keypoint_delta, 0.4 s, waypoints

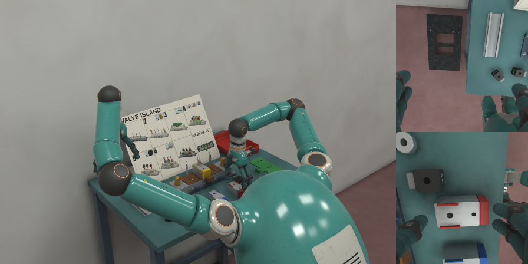R 127 954 1504, -1 100 0, 61 0 -79, 85, tips 0 -54 146, 12 48 147, -12 48 147. L -290 745 1317, 0 100 0, 79 0 61, 126, tips 0 75 145, 12 -74 147, -12 -74 147. Base. Camera 1007, -1 44 90, 100 3 0

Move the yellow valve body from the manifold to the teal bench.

R414414551488501516512501485t500492500i500512500m500512500 L500500500 B500500500
